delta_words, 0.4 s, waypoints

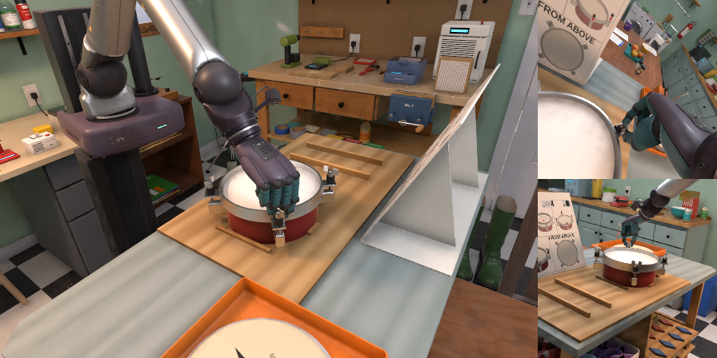R 1 359 510, 1 100 0, 71 0 -70, 1, tips 8 35 123, 17 58 125, 7 45 63, -10 43 56, -22 42 51. Base. Camera 469, -2 50 87, 100 5 0

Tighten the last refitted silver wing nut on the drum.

R left 2 down 1 cw 5 close 1t513512497i501489496m500500500r500500500l501499501 B500500500
